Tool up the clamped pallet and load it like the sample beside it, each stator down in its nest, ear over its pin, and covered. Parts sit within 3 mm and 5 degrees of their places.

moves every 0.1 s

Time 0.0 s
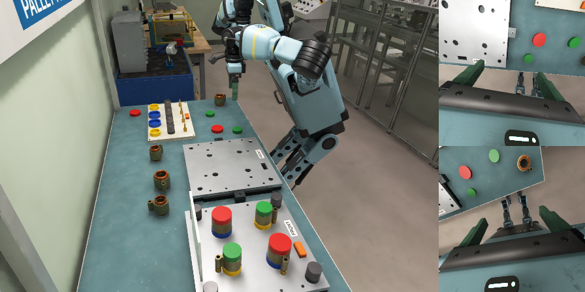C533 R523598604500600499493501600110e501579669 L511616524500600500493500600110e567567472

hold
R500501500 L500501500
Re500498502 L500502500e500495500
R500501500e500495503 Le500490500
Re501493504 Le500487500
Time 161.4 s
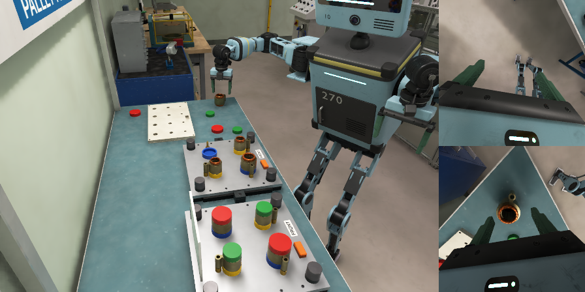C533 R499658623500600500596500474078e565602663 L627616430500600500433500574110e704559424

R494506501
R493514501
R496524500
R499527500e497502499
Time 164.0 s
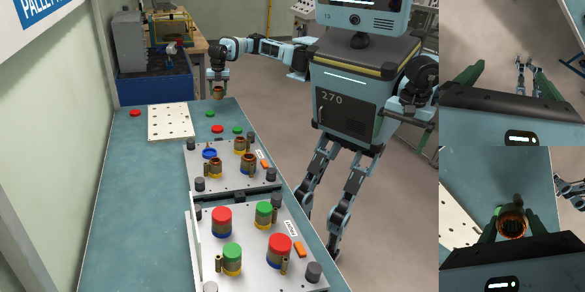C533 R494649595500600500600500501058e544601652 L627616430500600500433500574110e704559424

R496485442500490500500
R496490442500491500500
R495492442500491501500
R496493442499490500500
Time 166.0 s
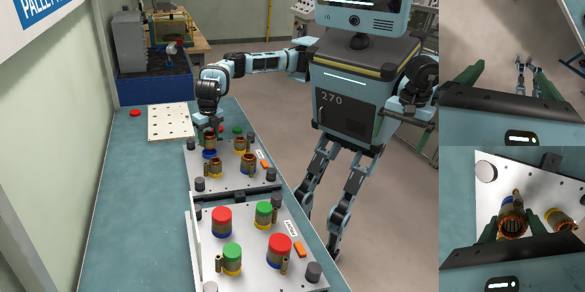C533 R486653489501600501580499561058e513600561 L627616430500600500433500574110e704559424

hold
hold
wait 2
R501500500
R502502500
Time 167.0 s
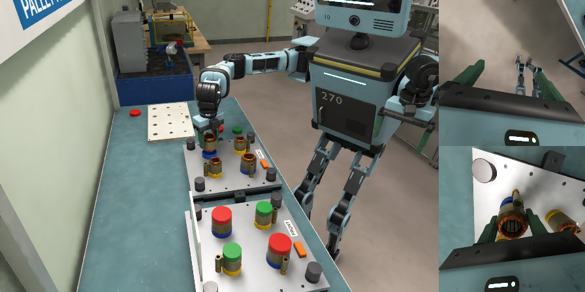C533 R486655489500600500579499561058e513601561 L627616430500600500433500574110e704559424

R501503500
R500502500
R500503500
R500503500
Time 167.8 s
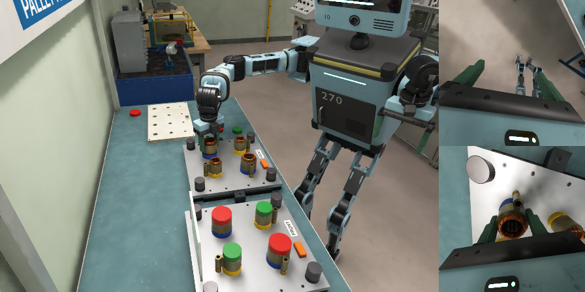C533 R486659489500600500579500561058e513603561 L627616430500600500433500574110e704559424

R501505500500500500500
R501502500
hold
hold
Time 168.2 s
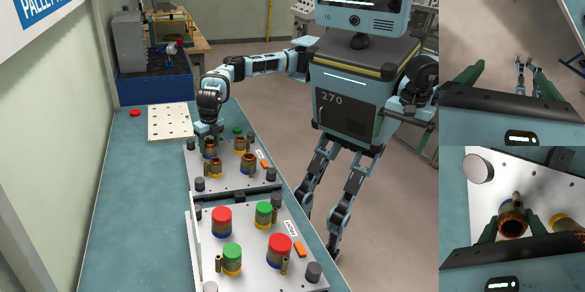C533 R486661489500600500579500561058e513604561 L627616430500600500433500574110e704559424

hold
R500500501500500500519
hold
hold
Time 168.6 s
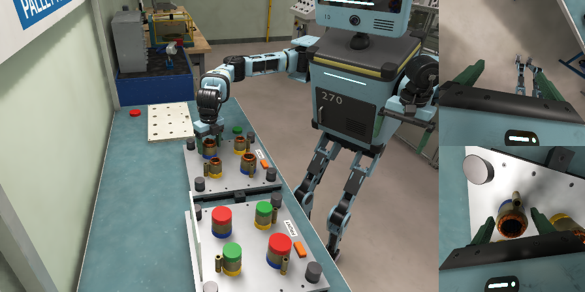C533 R486661489500600500579500561077e513604561 L627616430500600500433500574110e704559424

hold
R500497499
R501490500
R500479500
R500469500
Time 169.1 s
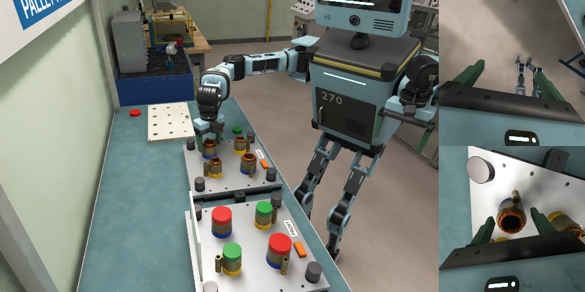C533 R486657489500600500579500561077e513602561 L627616430500600500433500574110e704559424

R501466508500499500500
R503471522500498500500
R504480538500496500500
R506491551500494500500
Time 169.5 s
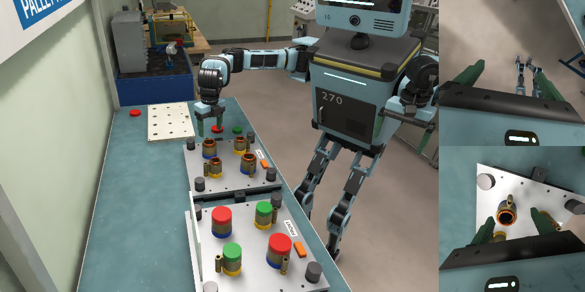C533 R488644498500600500577501564077e511597571 L627616430500600500433500574110e704559424

R508501558500494499500
R508505560501493499500
R508509559501493499500
R508513558500493499500e510504559
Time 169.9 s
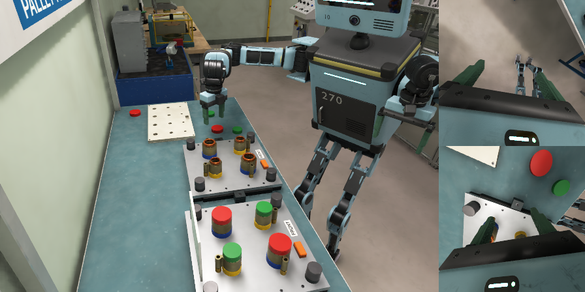C533 R491645523500600500570500571077e510599597 L627616430500600500433500574110e704559424

R507518557500493499500e514504557
R507523553500493500500
R506528544501493500500
R505529532501493499500
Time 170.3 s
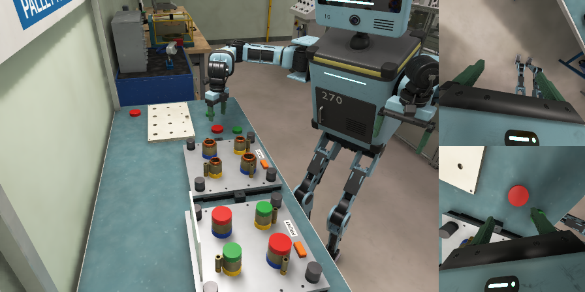C533 R494655546499600500562501578077e517601620 L627616431500600500433500574110e704559424

R503525518500494499500
R501519509500496500500
R501512503500497500500
hold
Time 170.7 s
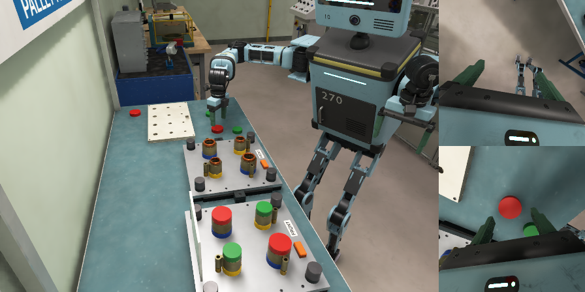C533 R495664551500600500556500583077e520603624 L627616430500600500433500574110e704559424

hold
hold
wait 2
R499500499
hold
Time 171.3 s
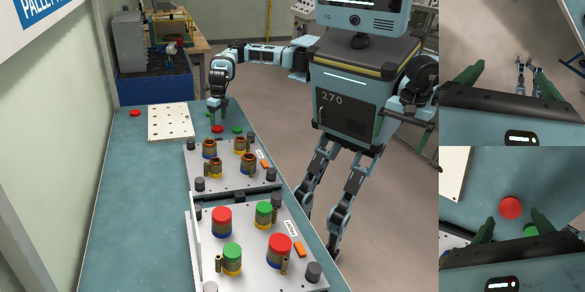C533 R494664551500600500556500583077e519603624 L627616430500600500433500574110e704559424

hold
hold
R497512500
R495523500
R497526500
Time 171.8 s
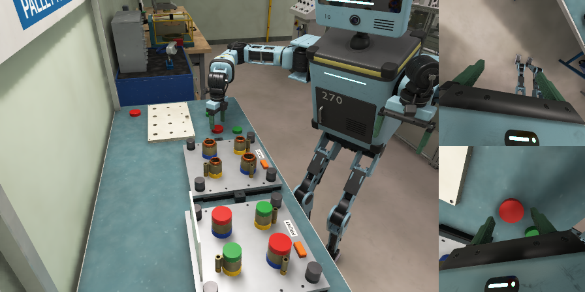C533 R493669551500600500556500583077e519605623 L627616430500600500433500574110e704559424

R499520500
R500511500
hold
hold
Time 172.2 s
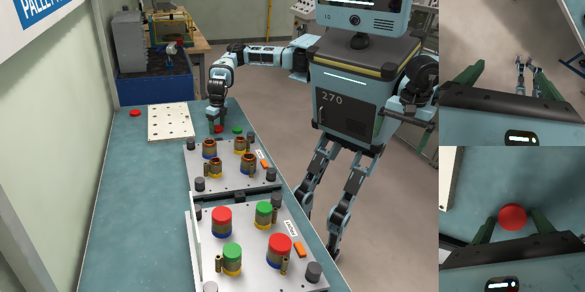C533 R493674551500600500556500583077e519606622 L627616430500600500433500574110e704559424

hold
R500500500500500500460
R500500500500500500460
R500500500500500500460
R500500500500500500460
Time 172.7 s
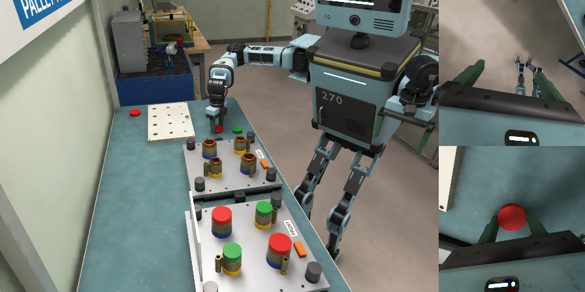C533 R493674551500600500556500583056e519606622 L627616430500600500433500574110e704559424

R500500500500500500490
R500500500500500500490
R500496500500500500490
R500490500
R502480496
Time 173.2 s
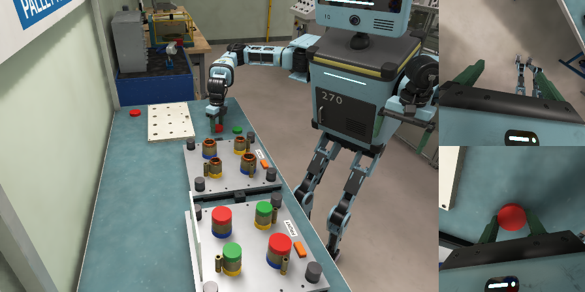C533 R493672551500600500556500583055e519606623 L627616430500600500433500574110e704559424

R504472489
R508467477e492490484
R512466463
R515468453
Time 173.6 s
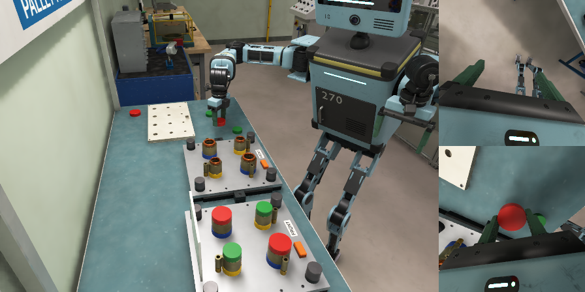C533 R496659541500600499556501583055e516602616 L627616431500600500433500574110e704559424

R518475448
R518480446
R519484445
R519487444e494491445
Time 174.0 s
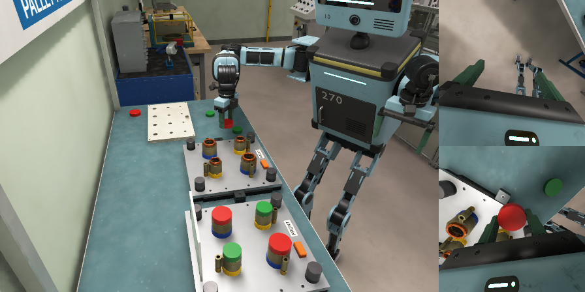C533 R504649518500600500556500583055e510600594 L627616430500600500433500574110e704559424

R519490443
R520493442
R520495443500500501500
R520498442
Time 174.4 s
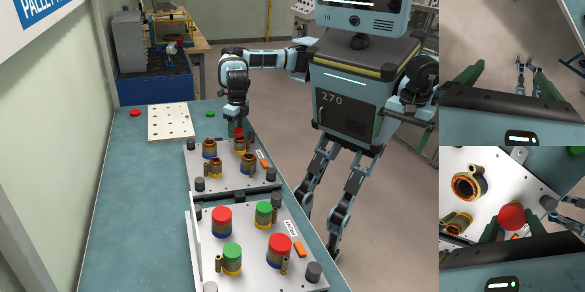C533 R512646496500600500556500583055e511597569 L627616430500600500433500574110e704559424

R519499443
R517501448
R514503457
R511504469
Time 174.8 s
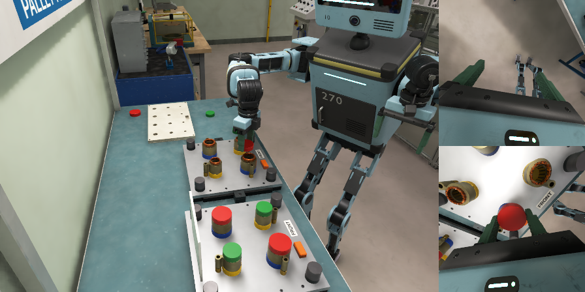C533 R521646470500600501556499583055e519597546 L627616430500600500433500574110e704559424

R507505480
R503504489
R500502496
hold
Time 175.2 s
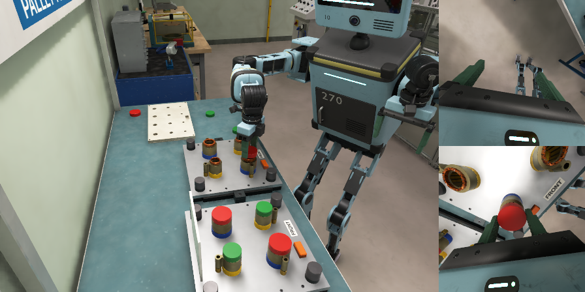C533 R523648464500600500556500583055e522598541 L627616430500600500433500574110e704559424

R500500500
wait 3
R500501500
R500503500
R500505500
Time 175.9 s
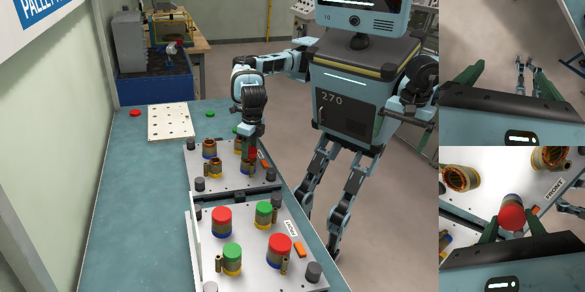C533 R523648464500600500556500583055e522598541 L627616430500600500433500574110e704559424

R500505501
R500505501
R500505500
R500505500
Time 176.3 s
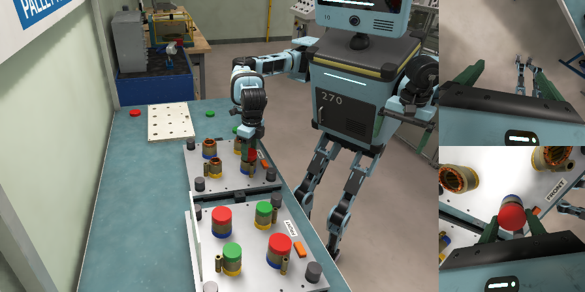C533 R523651464500600500556500583055e522599541 L627616430500600500433500574110e704559424

R500505500
R500505500
R500505500
R500503500
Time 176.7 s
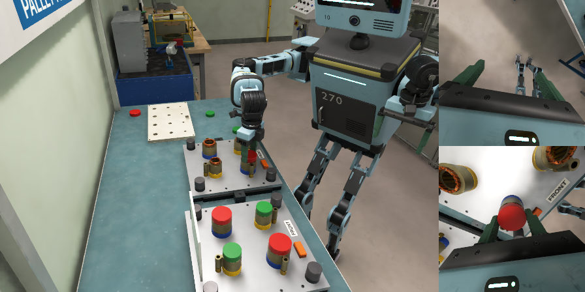C533 R523653464500600500556500583055e522600541 L627616430500600500433500574110e704559424

hold
hold
R500500500500500500514
hold
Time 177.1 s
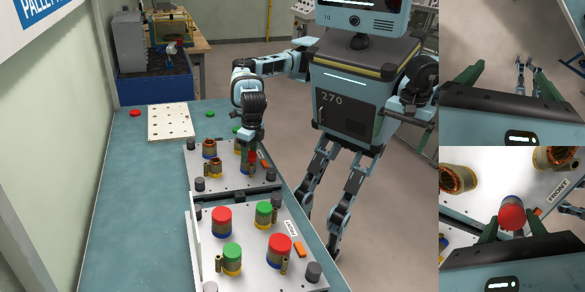C533 R523653464500600500556500583057e522600541 L627616430500600500433500574110e704559424

hold
hold
R500496500
R500490500
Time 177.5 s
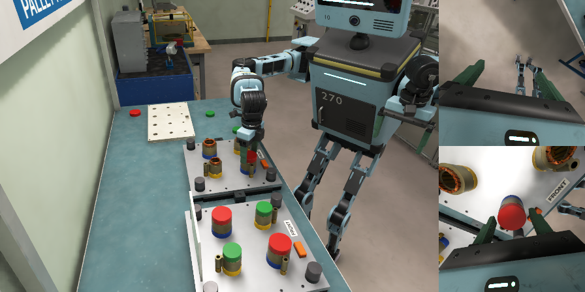C533 R523652464500600500556500583069e522600541 L627616430500600500433500574110e704559424

R500483504500498500500
R500479512500493500500
R498482527500488500500
R497490544500484500500e481493542
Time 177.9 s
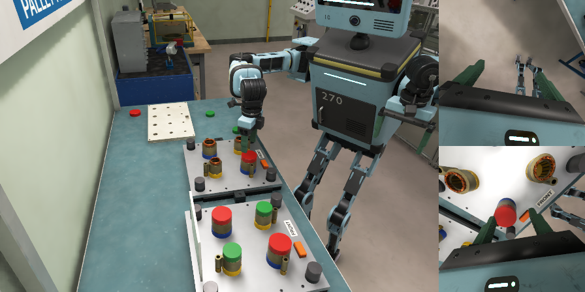C533 R522644472499600500545500589069e519596547 L627616430500600500433500574110e704559424

R496497556500482499500
R497499559500481499500
R498503559501481499500
R497503558501481499500
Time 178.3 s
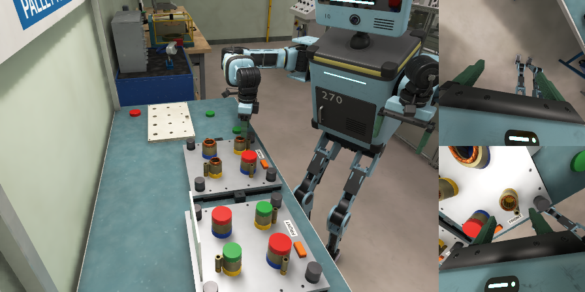C533 R521644498500600499518501598069e511596571 L627616430500600500433500574110e704559424

R497505558501481499500
R497507559501481500500
R497510559501481500500
R497514558501480499500
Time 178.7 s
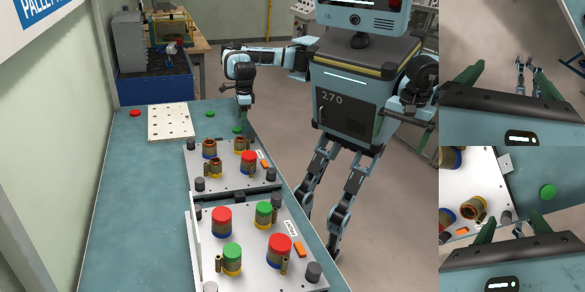C533 R520647520499600500493500600069e510599596 L627616430500600500433500574110e704559424

R497518556501480499500
R497522553500481500500
R498524545500481500500
R499525533500481499500
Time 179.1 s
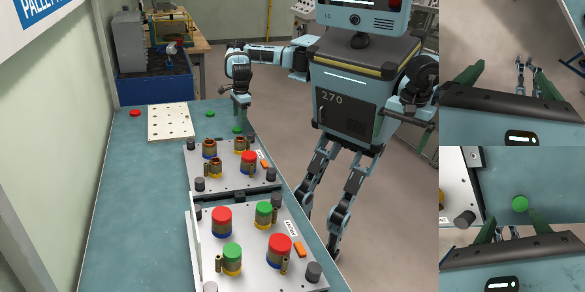C533 R518657544500600499460500592069e517602620 L627616431500600500433500574110e704559424

R499523520501483499500
R499518510501487500500
R500512503500492500500
R500505501500496500500
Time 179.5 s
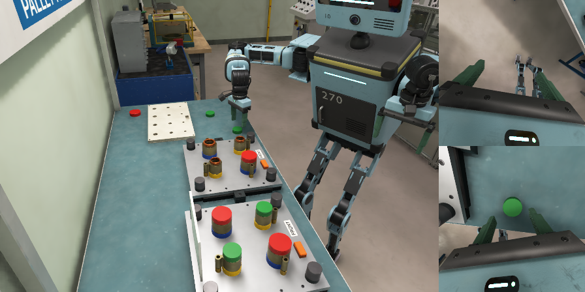C533 R518664548500600500445500584069e520604625 L627616430500600500433500574110e704559424

hold
hold
hold
R497512499
R495524499
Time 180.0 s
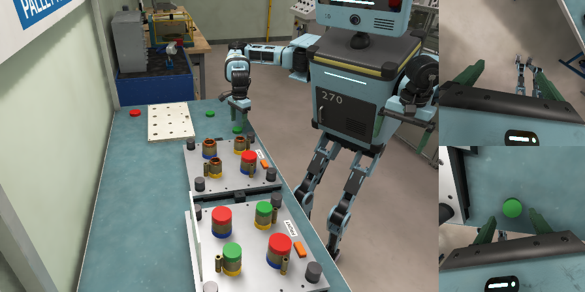C533 R517666548500600500445500583069e520605625 L627616430500600500433500574110e704559424

R497525500e498502497
R499520500e499502499
R499511500e500503500
hold
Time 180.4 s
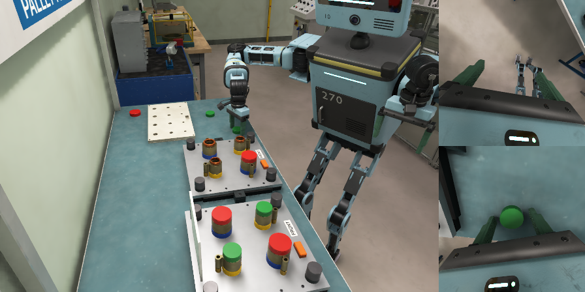C533 R517674548500600500445500583069e520606624 L627616430500600500433500574110e704559424

hold
hold
R500500500500500500460
R500500500500500500460
R500500500500500500460
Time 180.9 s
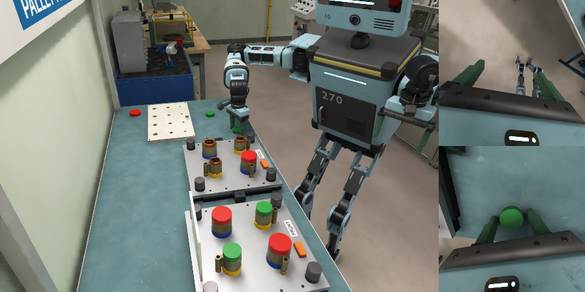C533 R516675548500600500445500583063e520606624 L627616430500600500433500574110e704559424

R500500500500500500460
R500500500500500500490
R501500500500500500490
R500499500500500500490
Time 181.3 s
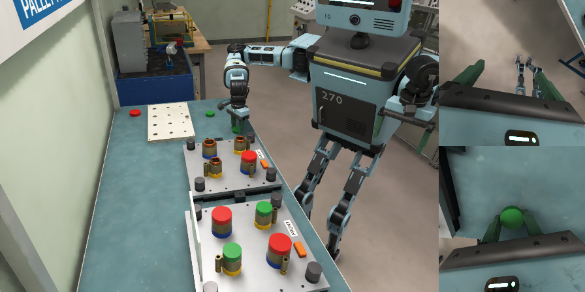C533 R517675548500600500445500583046e520606624 L627616430500600500433500574110e704559424

R500493500
R500486499
R500477496
R500470490
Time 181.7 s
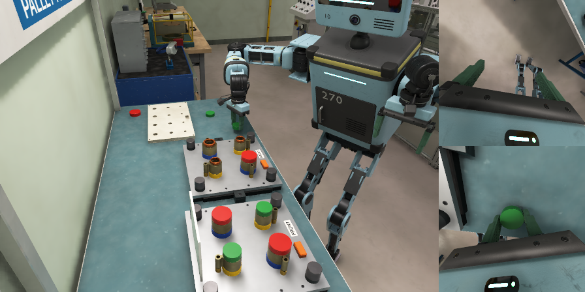C533 R516667547500600500445500583046e520605624 L627616430500600500433500574110e704559424

R500464479
R500462469
R500466459e483489459
R500473453e484488452
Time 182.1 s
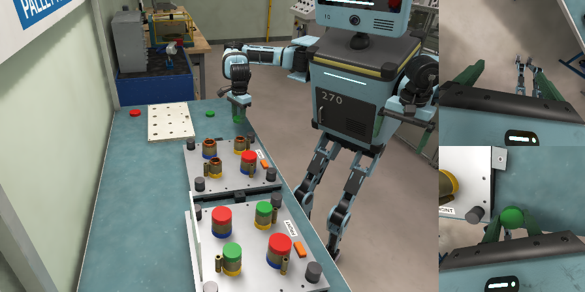C533 R517652532500600500445500583046e514601612 L627616430500600500433500574110e704559424

R500480450
R500485448500500501500
R500493448
R500495448
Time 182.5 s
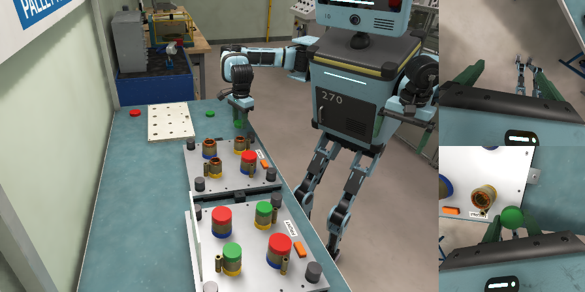C533 R517646509500600501445500583046e510599588 L627616430500600500433500574110e704559424

R500500455
R500503465
R500505477
R500505486
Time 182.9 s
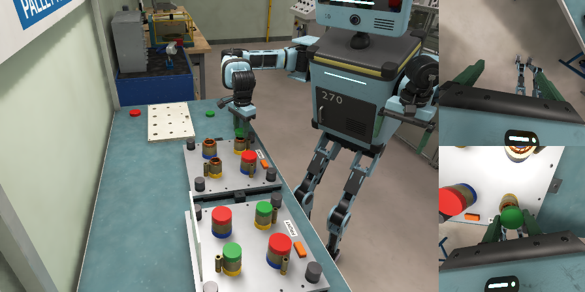C533 R517648496500600501445500583046e510599573 L627616430500600500433500574110e704559424

R500503494
R500501498
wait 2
R499501500
R498502499
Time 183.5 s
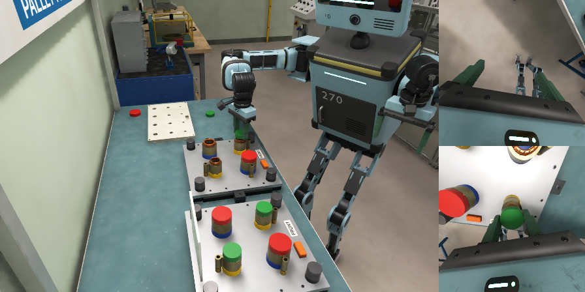C533 R517648495500600500445500583046e511599571 L627616430500600500433500574110e704559424

R498503499
R499504499
R500505500
R500505500
